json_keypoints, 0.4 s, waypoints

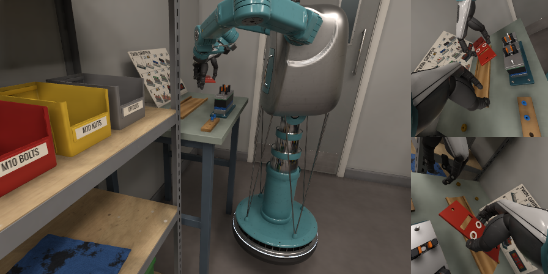R 419 -20 1010, 0 -1 -100, 95 30 0, 52, tips 16 13 124, 24 80 125, 7 80 125. L 422 154 1006, -1 2 -100, -42 91 2, 15, tips 15 -26 125, 15 -68 126, 6 -43 74. Base. Camera 262 1230 1210, 11 -92 -37, -99 -13 3
{"right": {"points": [418.3, -19.1, 1130.1, 384.5, -30.8, 1010.0, 452.7, -9.0, 1010.1], "thumb": [15.9, 13.3, 124.3], "index": [24.1, 79.9, 125.1], "middle": [6.6, 79.9, 125.1]}, "left": {"points": [422.9, 152.0, 1125.5, 414.4, 170.2, 1005.9, 429.3, 138.3, 1005.2], "thumb": [14.6, -25.6, 124.6], "index": [15.3, -68.1, 125.9], "middle": [6.5, -43.4, 74.3]}, "base": [0.0, 0.0, 0.000]}

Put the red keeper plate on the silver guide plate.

{"right": {"points": [387.0, -16.4, 1132.9, 358.9, -20.2, 1012.9, 415.0, -15.4, 1012.8], "thumb": [14.9, 23.3, 123.3], "index": [23.0, 75.1, 125.2], "middle": [6.5, 75.1, 124.2]}, "left": {"points": [422.8, 151.5, 1125.6, 414.3, 169.9, 1006.0, 429.3, 137.7, 1005.2], "thumb": [14.8, -25.6, 124.6], "index": [14.8, -68.6, 125.8], "middle": [6.4, -43.5, 74.5]}, "base": [0.0, 0.1, 0.000]}
